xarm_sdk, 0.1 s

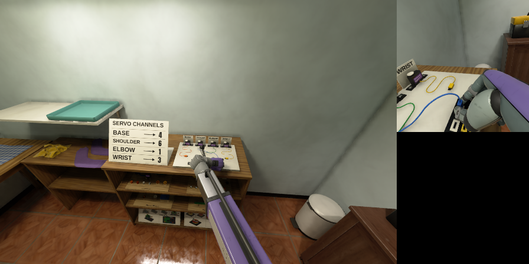R 702 257 51, 70 13 -70, 18 -98 -1, 0, tips 16 42 121, 16 63 122, 7 32 70, -8 29 64, -17 31 57. Base. Camera 41 196 705, 81 23 -55, 27 -96 0
arm.set_servo_cartesian([702.2, 256.9, 51.0, -179.5, -45.3, 10.1])
arm.set_gripper_position(0)
arm.move_thumb(16.4, 42.0, 120.7)
arm.move_index(15.6, 62.9, 122.3)
arm.move_middle(6.8, 32.4, 70.0)
arm.move_ring(-7.7, 29.1, 64.3)
arm.move_little(-17.0, 31.0, 57.0)
base.move(0.0, 0.0, 0.0)

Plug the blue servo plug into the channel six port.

arm.set_servo_cartesian([702.2, 257.6, 43.1, -181.0, -45.1, 11.2])
arm.move_thumb(19.3, 69.5, 105.0)
arm.move_index(21.6, 32.0, 110.8)
arm.move_middle(6.7, 32.0, 70.4)
arm.move_ring(-7.7, 28.8, 63.2)
arm.move_little(-16.2, 31.0, 57.7)
base.move(-0.1, 0.0, 0.0)
